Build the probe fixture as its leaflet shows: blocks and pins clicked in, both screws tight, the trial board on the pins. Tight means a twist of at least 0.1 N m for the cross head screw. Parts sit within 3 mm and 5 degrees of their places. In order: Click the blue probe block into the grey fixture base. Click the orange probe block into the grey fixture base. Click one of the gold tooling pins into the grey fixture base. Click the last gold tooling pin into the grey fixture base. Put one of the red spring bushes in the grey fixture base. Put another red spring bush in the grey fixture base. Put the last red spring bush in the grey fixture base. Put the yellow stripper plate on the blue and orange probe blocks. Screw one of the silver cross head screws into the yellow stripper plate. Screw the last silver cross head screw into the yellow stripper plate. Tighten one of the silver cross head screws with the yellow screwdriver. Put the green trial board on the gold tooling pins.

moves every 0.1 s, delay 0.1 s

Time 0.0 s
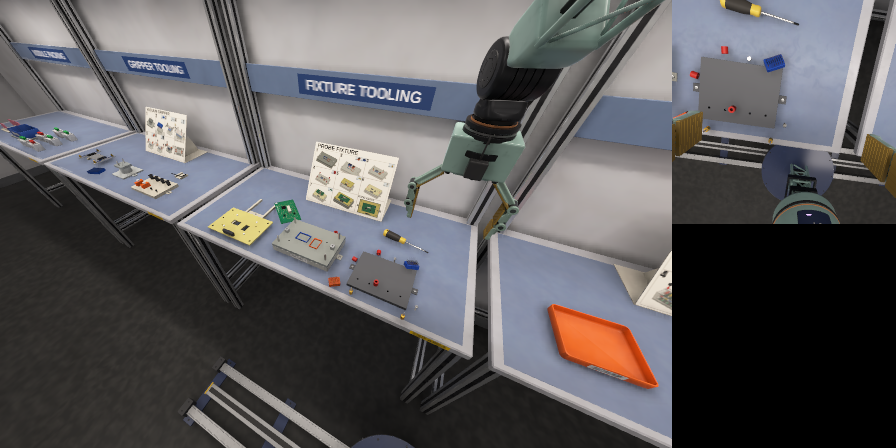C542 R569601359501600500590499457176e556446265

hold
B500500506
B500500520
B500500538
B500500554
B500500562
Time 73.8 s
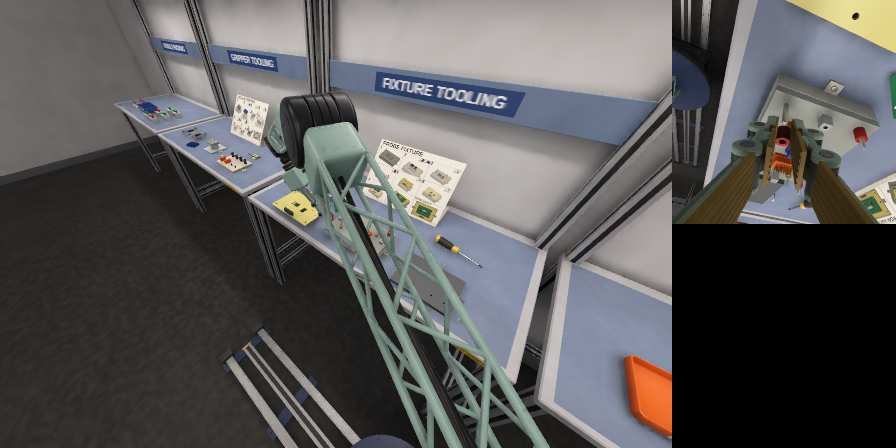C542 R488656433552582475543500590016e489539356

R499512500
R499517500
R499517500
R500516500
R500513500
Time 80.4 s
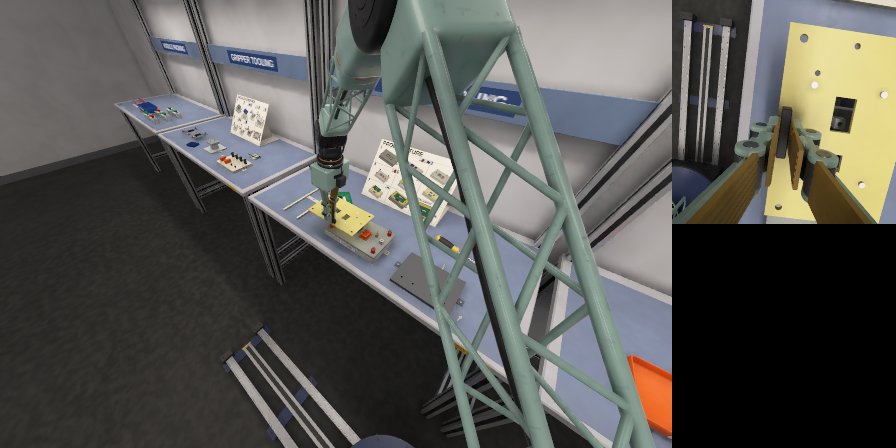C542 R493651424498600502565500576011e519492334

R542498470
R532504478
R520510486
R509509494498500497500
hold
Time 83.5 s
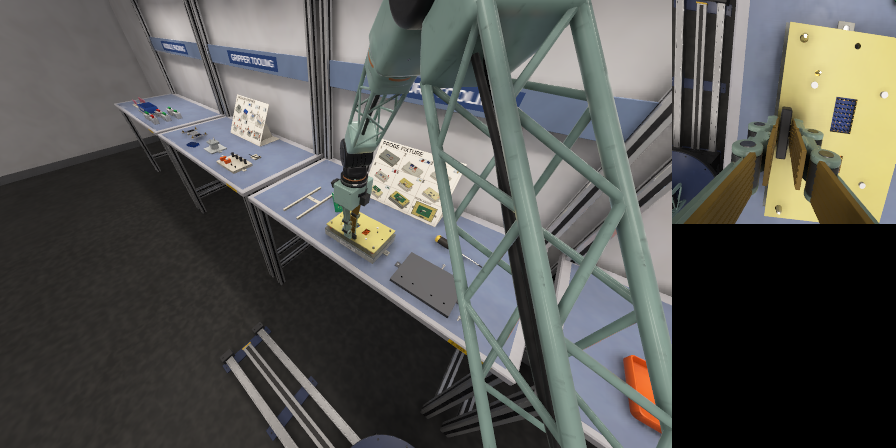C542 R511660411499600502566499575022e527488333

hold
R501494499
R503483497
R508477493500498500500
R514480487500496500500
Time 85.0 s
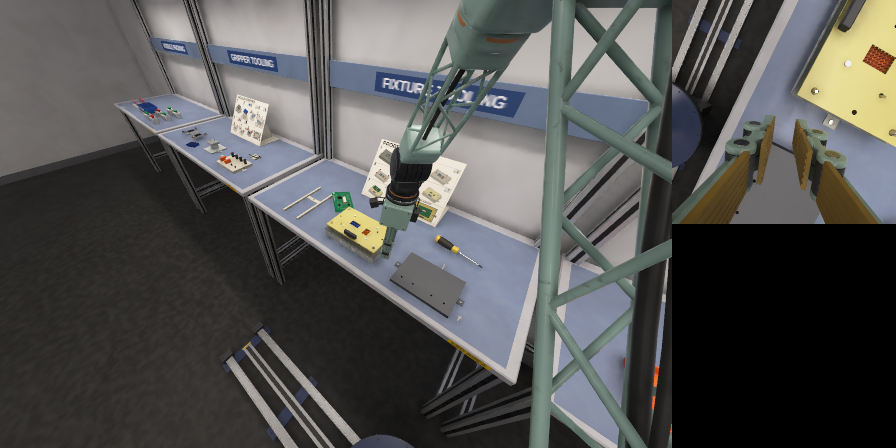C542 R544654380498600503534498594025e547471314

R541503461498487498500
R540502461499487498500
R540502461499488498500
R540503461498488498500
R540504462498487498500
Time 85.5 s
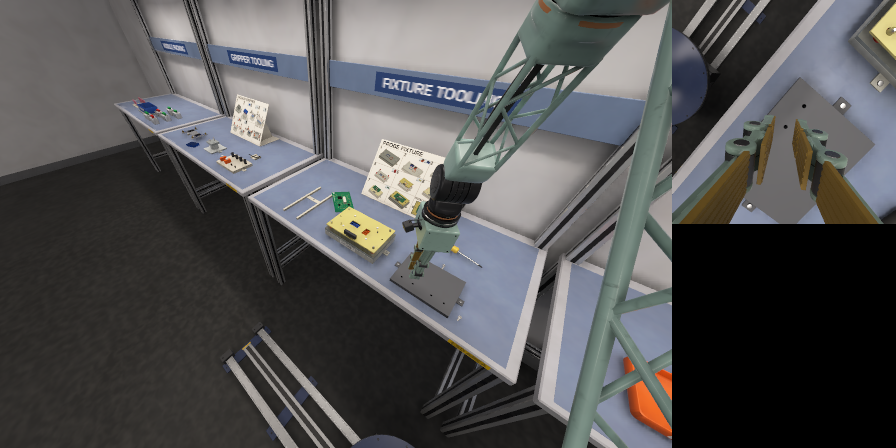C542 R565655360498600503512497599025e560465306

R541503461498487498500
R541502461498488498500
R541502462498488498500
R537502465498488498500
R531502470499490498500
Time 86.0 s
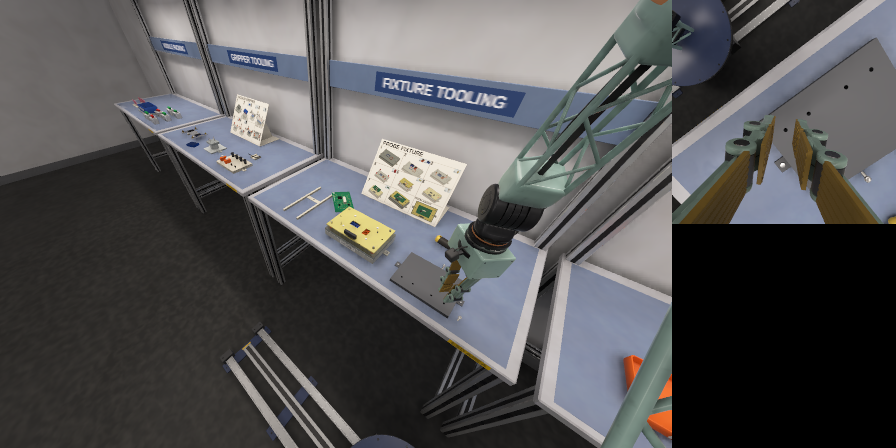C542 R586657340498600502489498599025e575462298

R521502480499493498500
R510501490
hold
hold
hold
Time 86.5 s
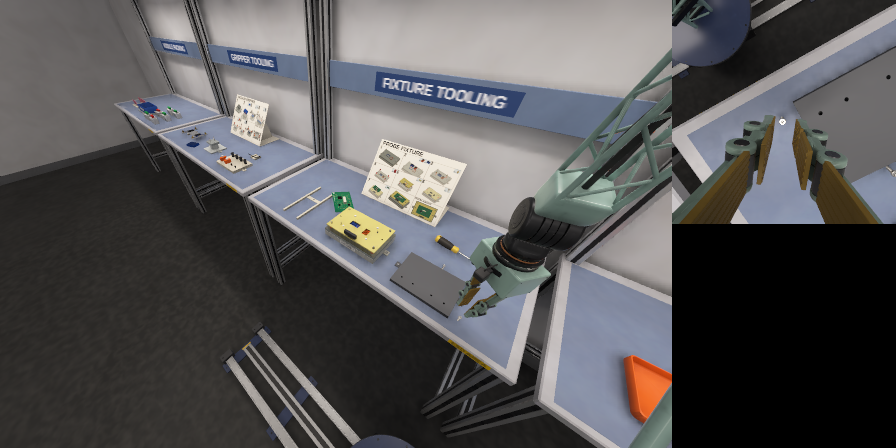C542 R595657331499600502478498598025e581461294

R501511501
R502522501
R503530501499500500500
R502528500
R501523500
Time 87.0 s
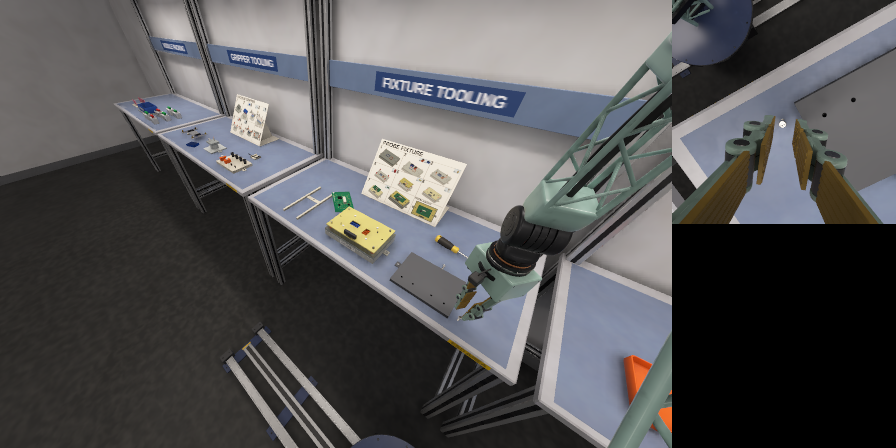C542 R596665331499600500479500598025e584467302

R500517500
R500508499
hold
R500500500
R500500500500500500476
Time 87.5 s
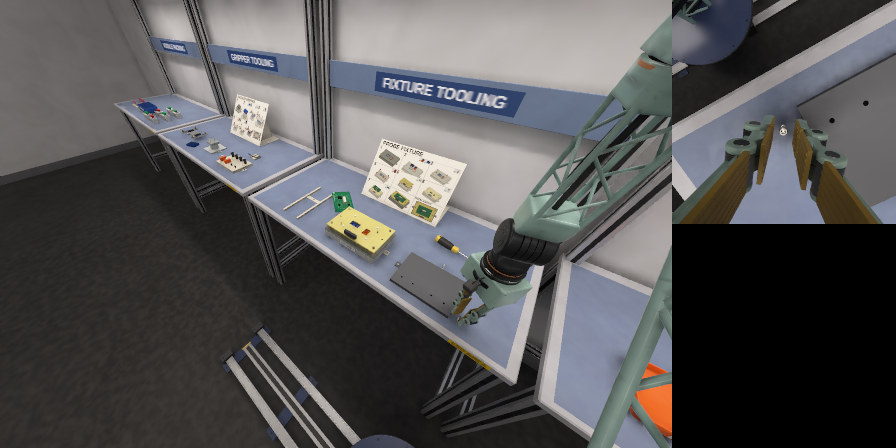C542 R596672331499600500479500598025e587472309

hold
R500500500
hold
hold
hold
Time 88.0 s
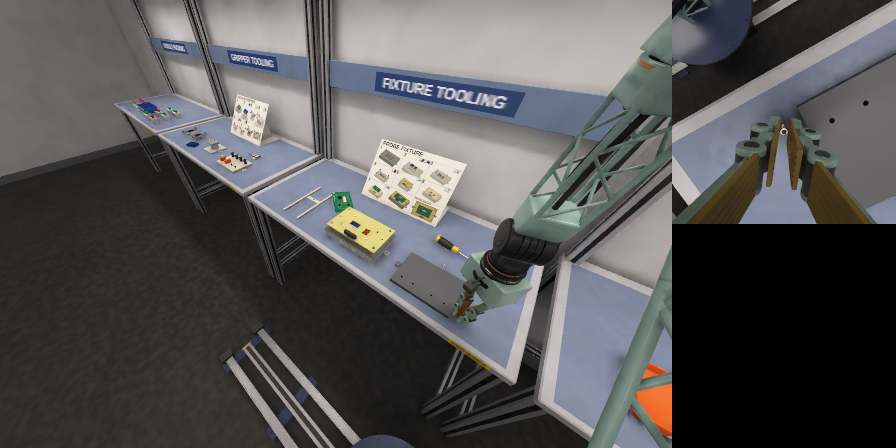C542 R596672331499600500479500598010e587472309

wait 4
R500500499
hold
hold
hold
R498489502
R496478504
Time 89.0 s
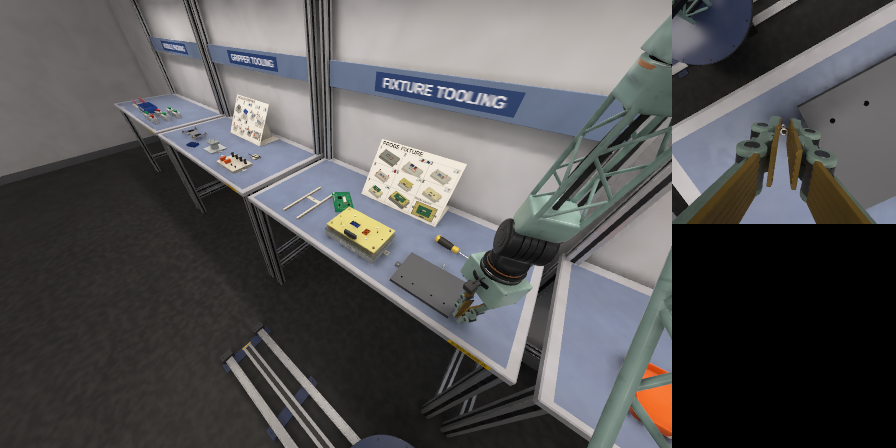C542 R596672331499600500479500598009e587472309

R493475508500499500500
R490482514500496500500
R487489520499491500500
R483492523500487500500
R478494531500483501500
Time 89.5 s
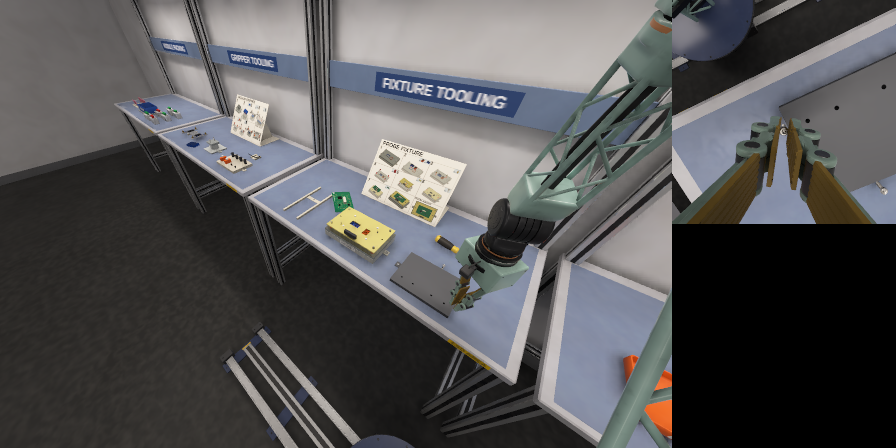C542 R591662338500600500470501595009e580466303

R474494537501482501500
R471493541501481501500
R471493541501481501500
R470493541501481502500
R471493541501482502500
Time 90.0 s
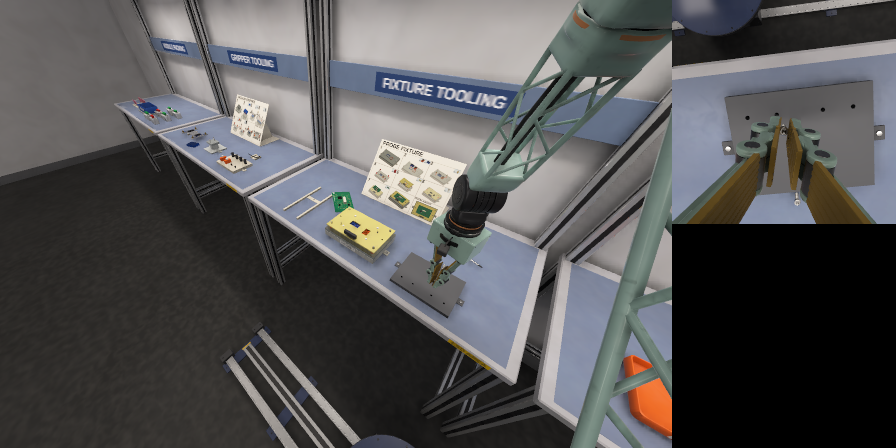C542 R578659357501600499441502580009e568467308

R471493541502482502500
R471492541502481502500
R471494542502481501500
R471494542501481501500
R471494542501481501500
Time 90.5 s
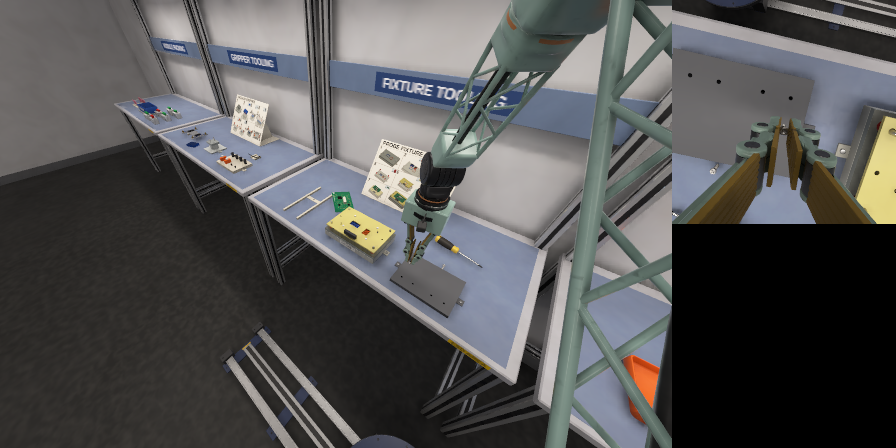C542 R563655378501600499417501556009e558471315

R471493541501481502500
R471493540502482502500
R473493539502483501500
R477495532502484501500
R483498524501486501500
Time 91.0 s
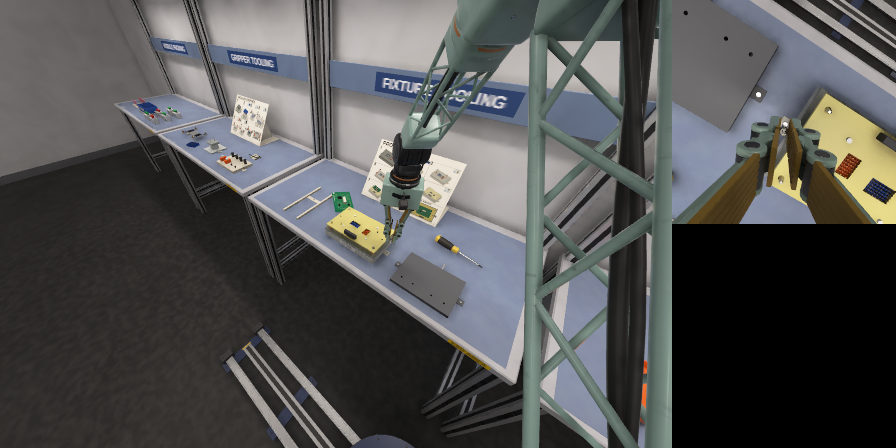C542 R548651399501600499404501526009e549477322

R489505515
R494511510502497501500
R498511505
R499503502501500501500
hold
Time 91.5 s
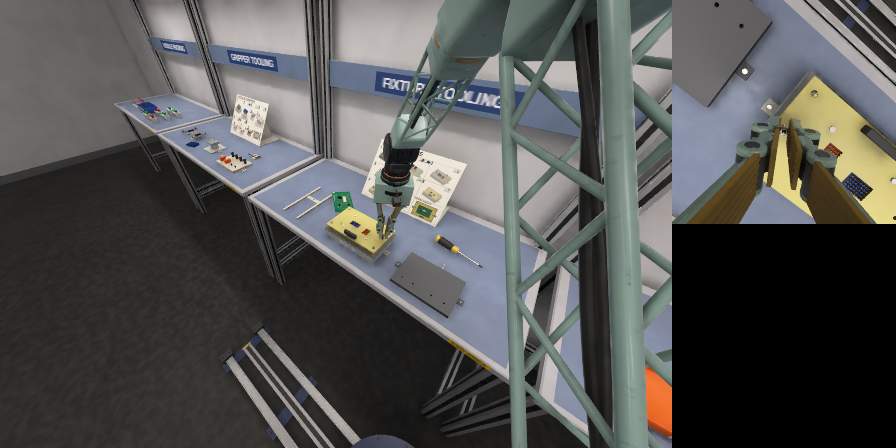C542 R544654405500600500401500516009e546481327

hold
R501503503
R501506506
R501509505
R500509502
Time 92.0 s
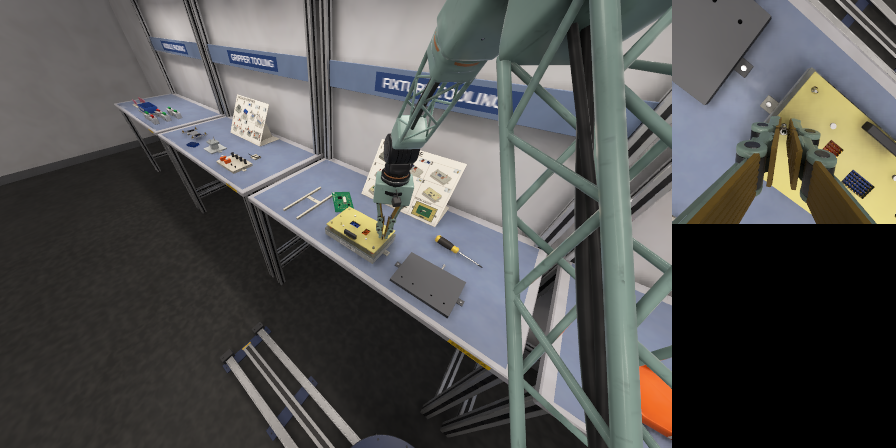C542 R544656407499600499401499516009e546482328

R500509501
R500508500
R500505500
hold
hold
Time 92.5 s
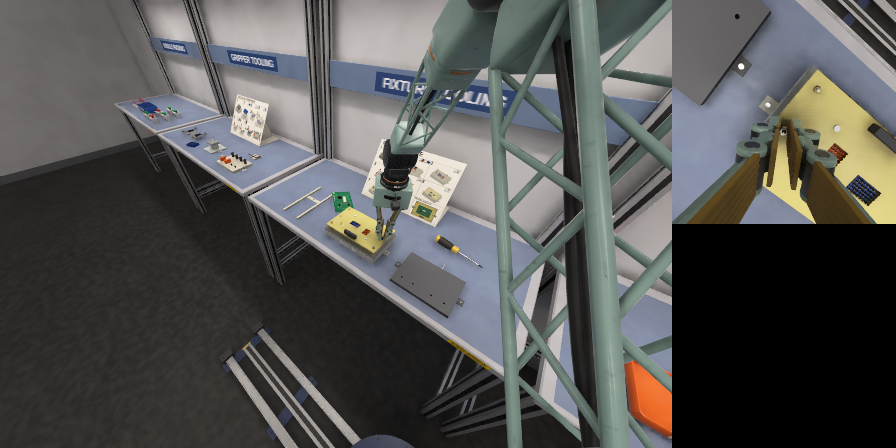C542 R544659407499600500401499516009e546485331

R500502500
R500505500500503500500
R500504500500517500500
R500502500500532500500
R500502500500540500500
R500502500500542500500
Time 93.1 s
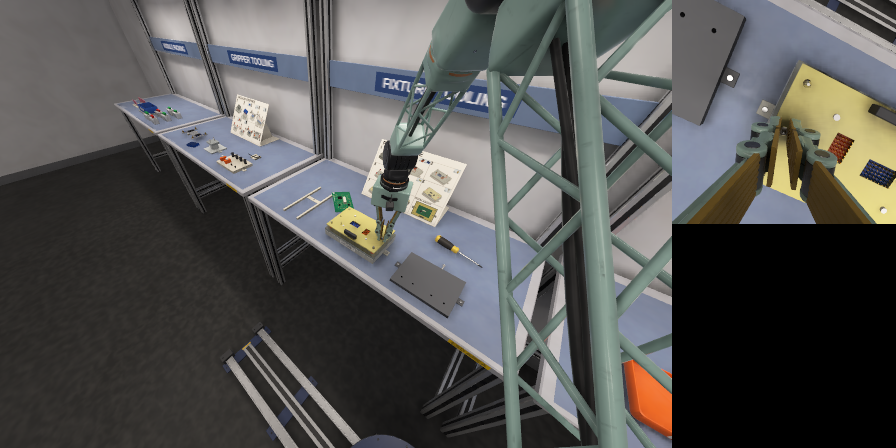C542 R544660407499600500411499545009e546485332

R500502500500542500500
R500502500500541500500
R500502500500541500500
R500502499500542500500
R500502499500542500500
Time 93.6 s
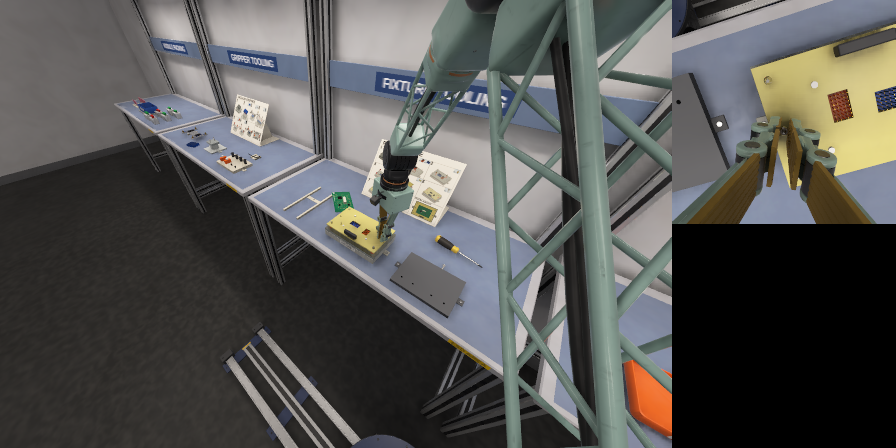C542 R544660407499600501466499594009e546485332

R500502499500542500500
R500501499499542500500
R500501499499542500500
R500501499500542500500
R500501499500542500500
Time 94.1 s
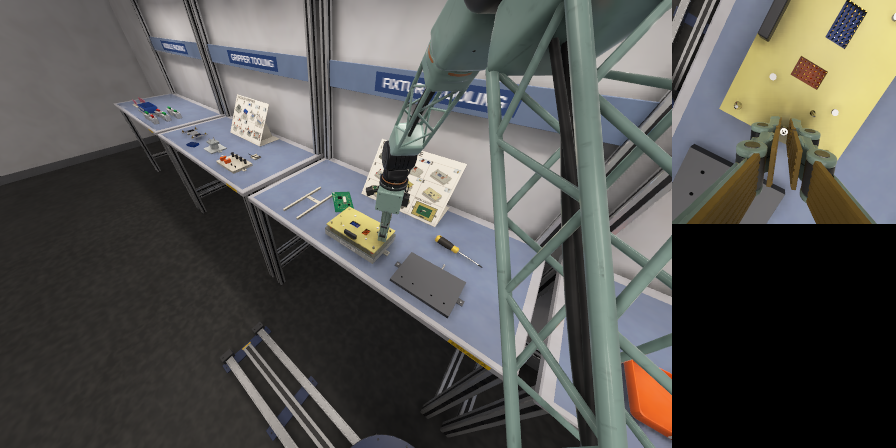C542 R543660407500600501540499592009e546485331

R500501499500542500500
R500501499500541501500
R499501499500541501500
R499501499499541501500
R499501500499542500500
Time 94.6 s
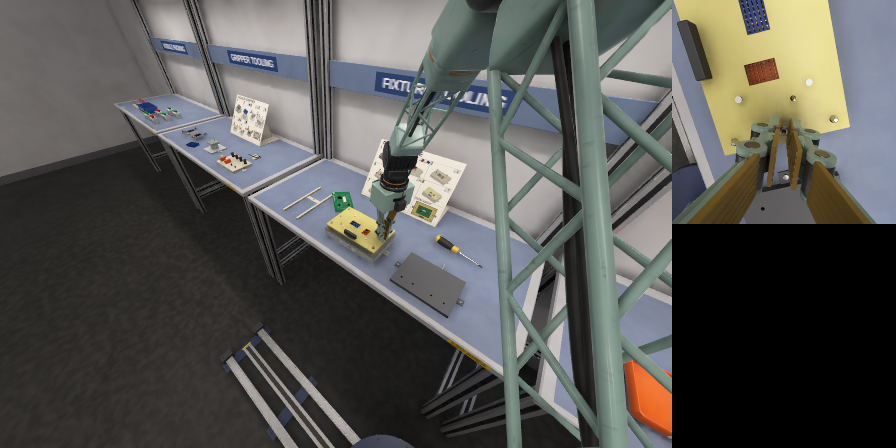C542 R543660407500600501592499539009e546485331

R499502500499542500500
R499502500500542500500
R499501500500541500500
R499501500500541500500
R499501500500541501500
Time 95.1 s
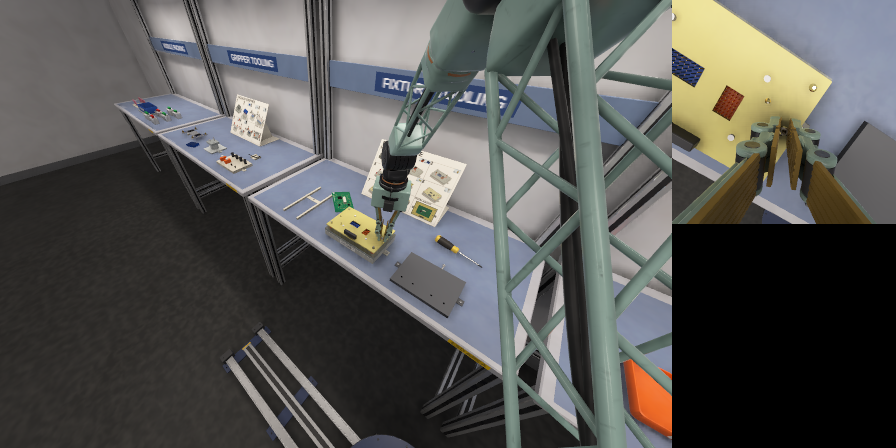C542 R543660407501600500594499465009e546485332

R499501500500542501500
R499501500500542500500
R499501500500541500500
R499501501500541500500
R499501501500542501500
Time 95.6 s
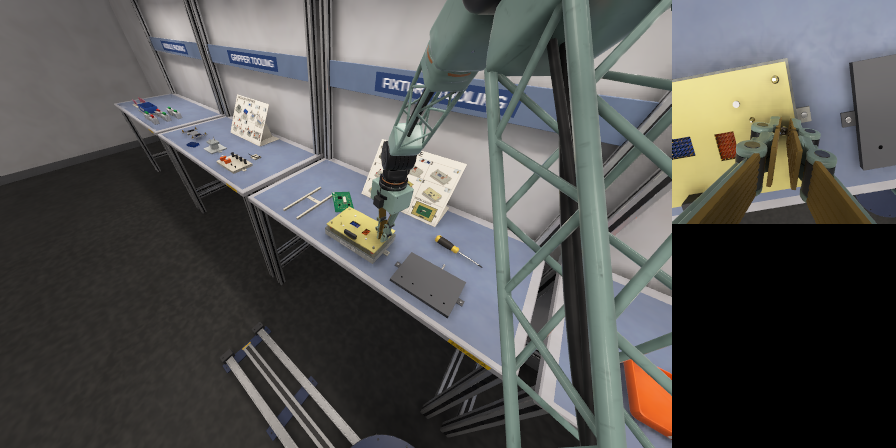C542 R543661407501600500545499411009e546485332

R499501501500542501500
R500501501501541500500
R500501501501541500500
R499501501501541500500
R500501501500542501500
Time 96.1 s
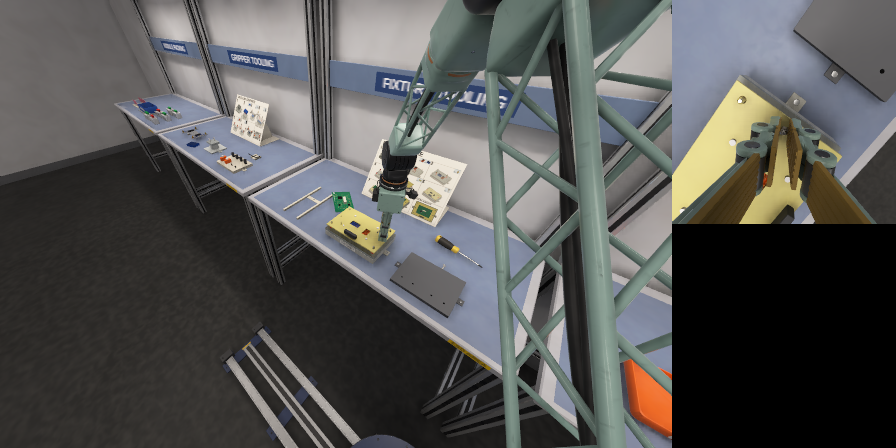C542 R544661407501600499471500404009e546485332

R500501501500542500500
R500501501501541500500
R500501501501541500500
R500501501500542500500
R500501501500539500514
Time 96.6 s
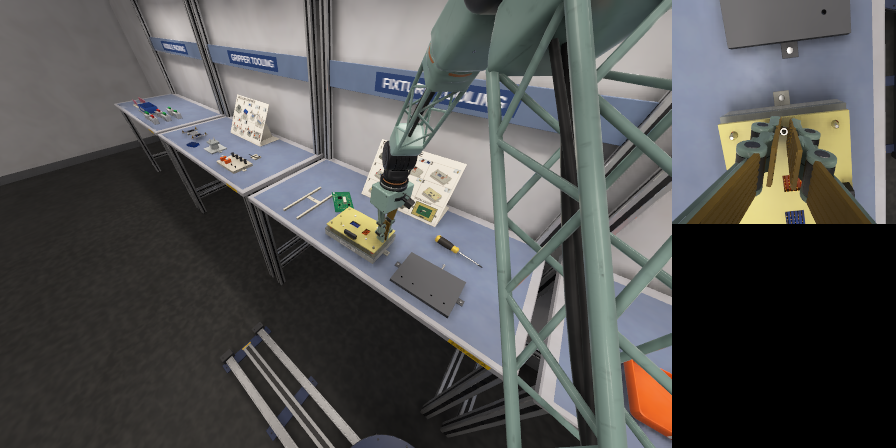C542 R544661407500600499413499450009e546485332

R500501501500525500507
hold
hold
R500500500501496500500
R500500500501483500500
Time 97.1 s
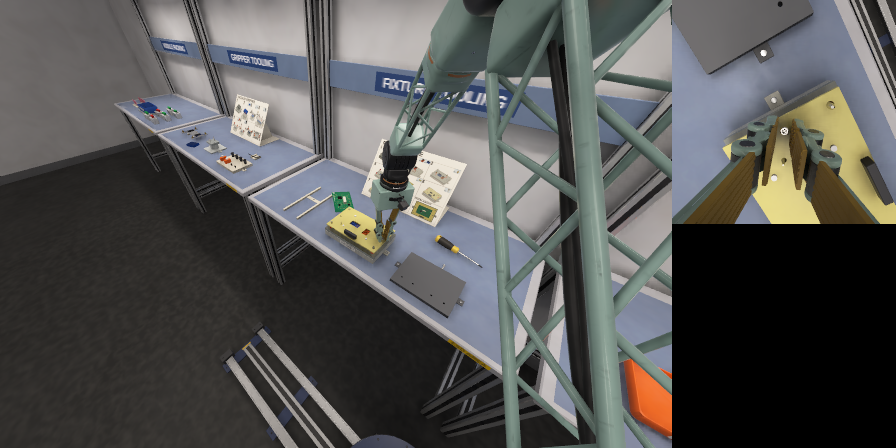C542 R544661407500600499402499478017e546485332

R500500500500468500500
R500500500500459500500
R500500500500458500500
R500500499500458500500
R500500500500458500500
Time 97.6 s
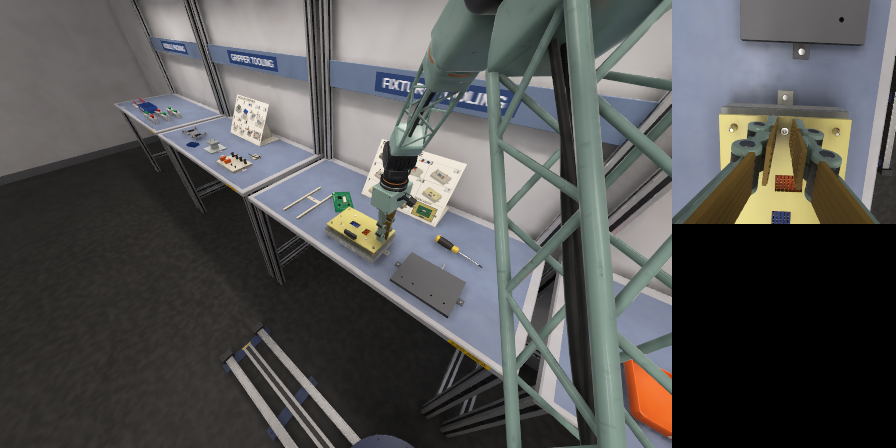C542 R544661407500600500433500426016e546485332

R500500500500458500500
R500500500500459500500
R500500500500459500500
R500500500500459500500
R500500500500458500500
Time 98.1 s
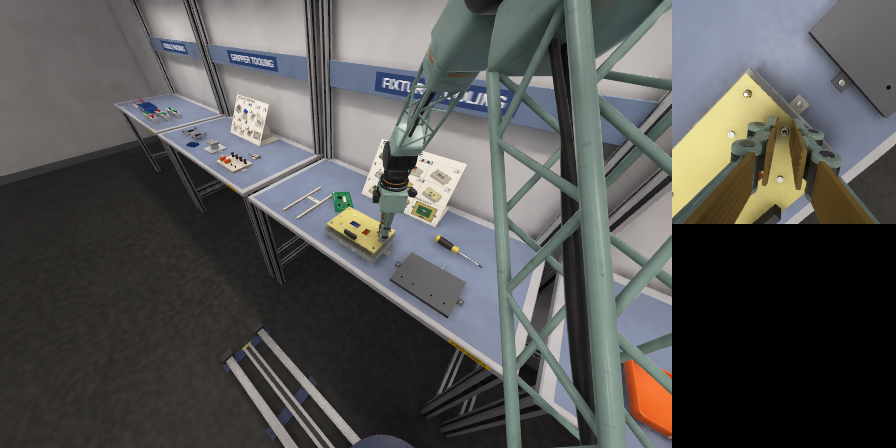C542 R543661407500600500502500400016e546485332

R500500500500458500500
R500500500500458500500
R500500500500459500500
R500500500500459500500
R500500500500459500500
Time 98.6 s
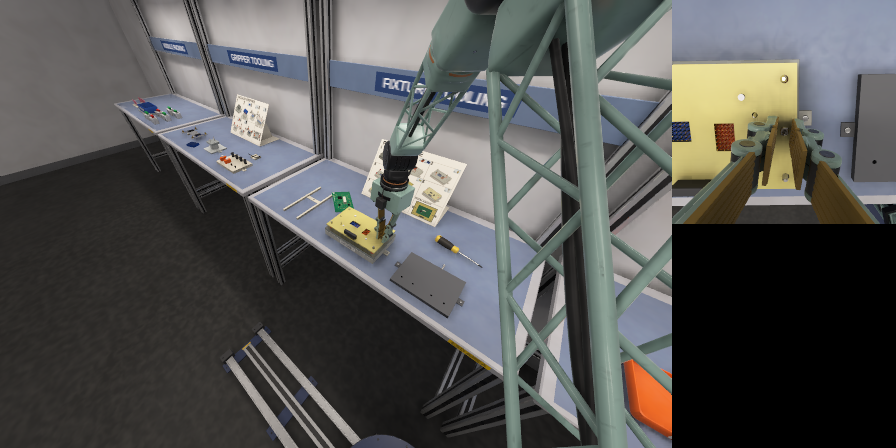C542 R543661407500600500570500429016e546485332

R500500500500458500500
R500500500500458499500
R500500500500458499500
R499500500500459500500
R500500500500459500500
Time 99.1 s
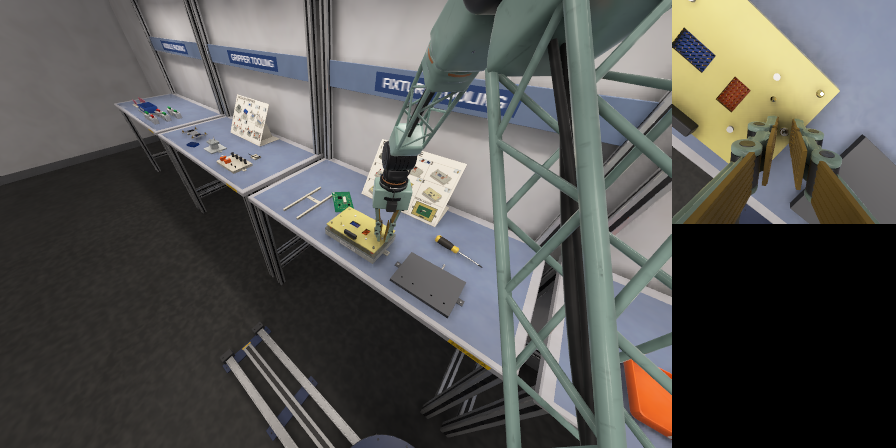C542 R543661407501600500600499497016e546485332

R500500500500459500500
R500500499500458500500
R500500500500458500500
R500500500500459500500
R500500500500459500500
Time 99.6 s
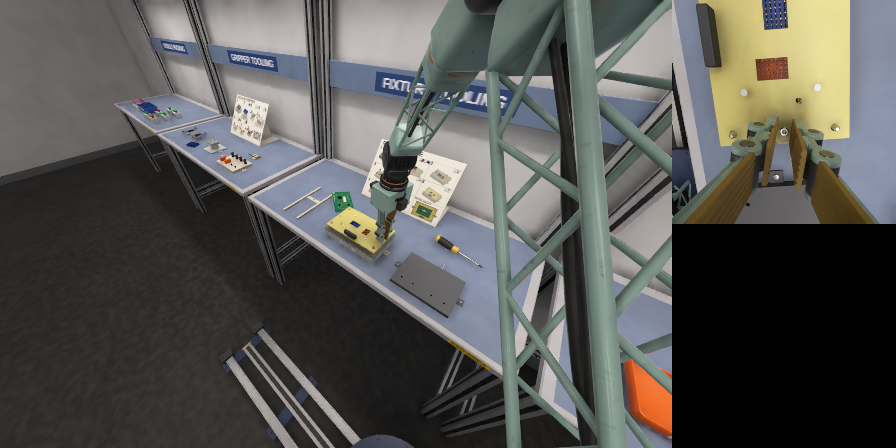C542 R543661407500600501575499566016e546485332

R500500500500459500500
R500500500500458500500
R500500500500458500500
R500500500500459500500
R500500500500459500500
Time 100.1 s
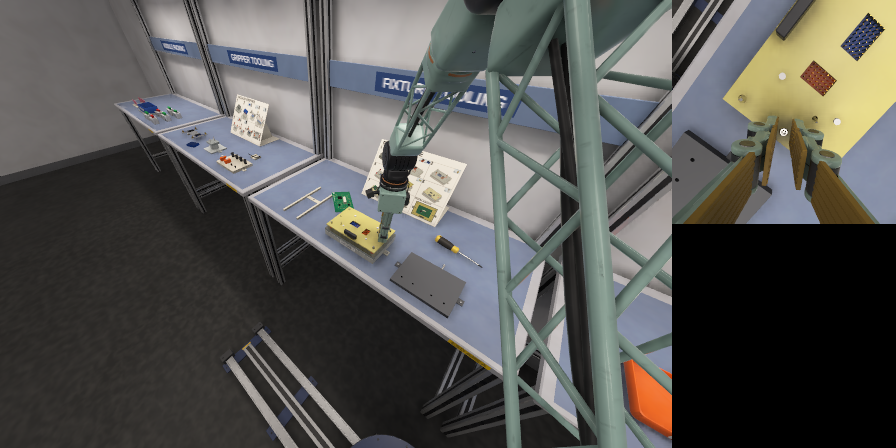C542 R543661407500600501509499600016e546485332

R500500500500458500500
R500500500500458500500
R500500500500459500500
R500500500500459500500
R500500500500458500500
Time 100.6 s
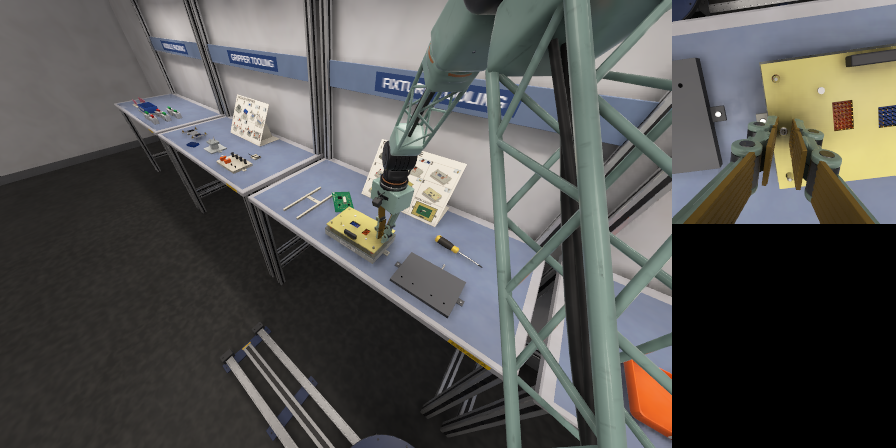C542 R544661407499600500439500579016e546485332

R500500500500458500500
R500500500500459500500
R500500500500462500484
R500500500500475500500
hold
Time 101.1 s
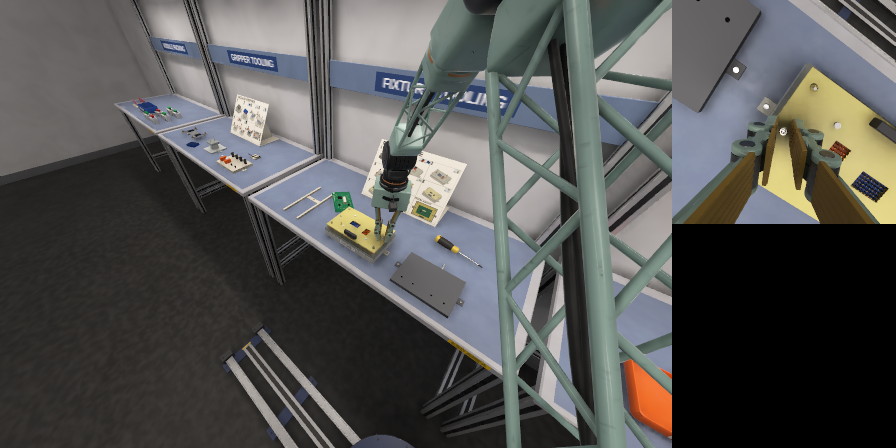C542 R544661407500600500402500519013e546485332

hold
hold
hold
R500500500500517500500
R500500500500534500500
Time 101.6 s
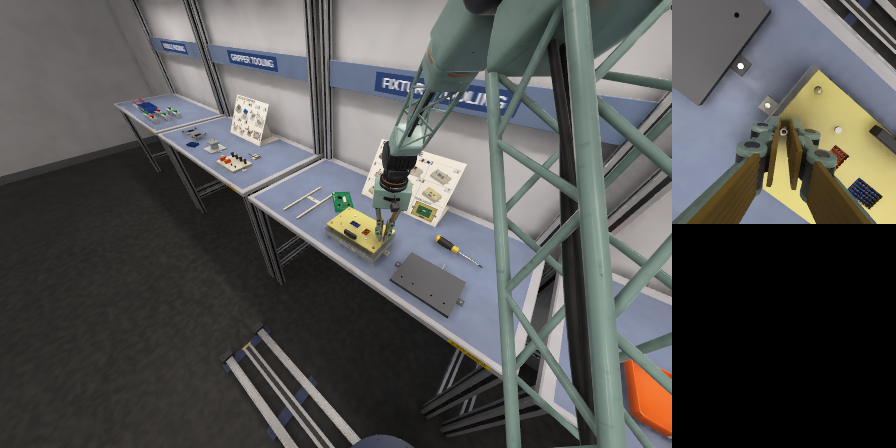C542 R544661407500600500402500517009e546485332

R500500500500542500500
R499500500500541500500
R499500500500541500500
R500500500500542500500
R500500500500542500500
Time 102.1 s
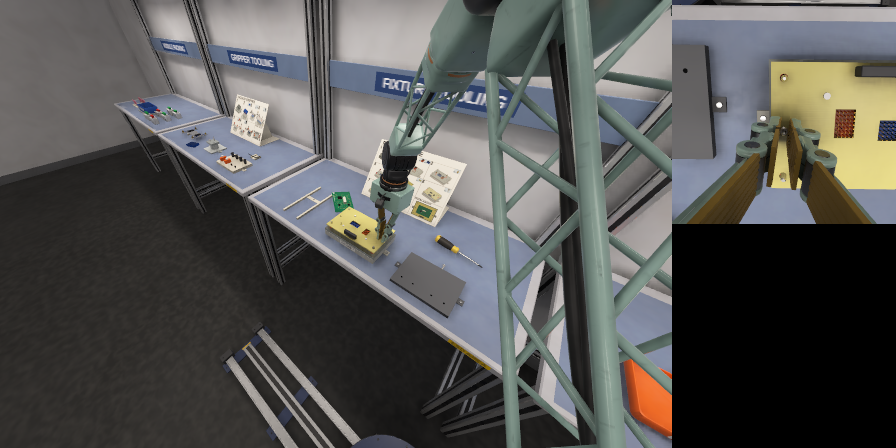C542 R544661407500600500439500580009e546485332

R500500500500541500500
R500500500500541500500
R500500500500542500500
R500500500500542500500
R500500500500541500500
